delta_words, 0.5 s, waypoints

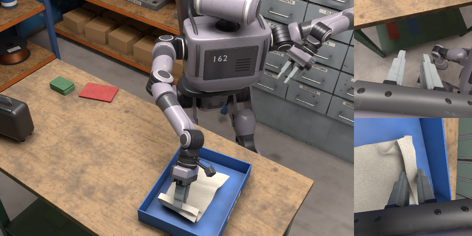R 19 1091 801, -17 82 -55, -44 -56 -70, 19. L 415 947 1268, -55 77 -32, -49 1 87, 29. Camera 1146, 1 67 74, 100 -1 0

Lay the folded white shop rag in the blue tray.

R right 1 up 8 away 1 open 65
